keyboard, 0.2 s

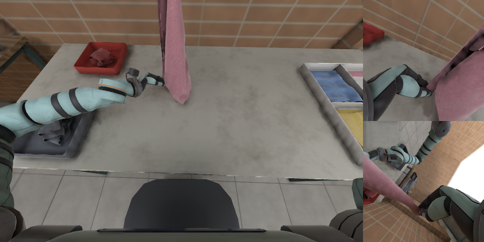R -33 35 369, -61 31 73, -77 0 -64, 0, tips 8 39 102, 15 45 105, 4 43 105. L -67 369 366, 91 40 14, 25 -24 -94, 0, tips 12 -33 106, 18 -43 106, 3 -43 106. Base. Head 0 49. Camera 450, 0 89 46, 100 0 0

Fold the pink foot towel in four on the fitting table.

L> thumb 0 -1 -1 index 0 -1 0 middle 0 -1 -1
